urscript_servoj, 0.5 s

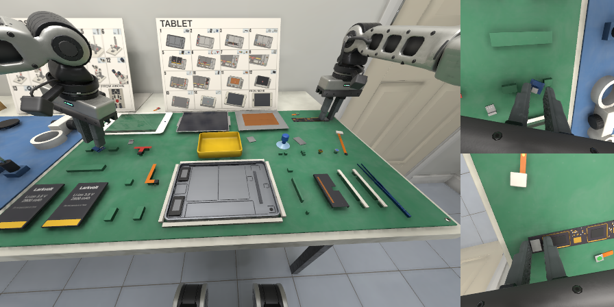R joints 110 28 -122 41 -62 89 6, 596 -324 14, 0 0 -100, -3 100 0, 18. L joints 123 56 -113 103 94 -102 -150, 432 337 36, 1 31 -95, 21 93 31, 19. Torso joints 164. Base. Head 0 41. Camera 124 0 261, 75 0 -66, 0 -100 0
servoj([1.9214, 0.4869, -2.1345, 0.7169, -1.0767, 1.5595, 0.1046]) # right
rq_move(213) # right
servoj([2.1430, 0.9701, -1.9786, 1.7989, 1.6474, -1.7859, -2.6135]) # left
rq_move(211) # left
set_torso([0.164])
set_base([0.000, 0.000, 0.0000])
set_head([0.0001, 0.7218])

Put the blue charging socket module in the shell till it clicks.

servoj([2.1426, 1.0067, -1.9737, 1.8613, 1.5919, -1.7438, -2.7469]) # left
set_base([0.000, 0.000, -0.0001])
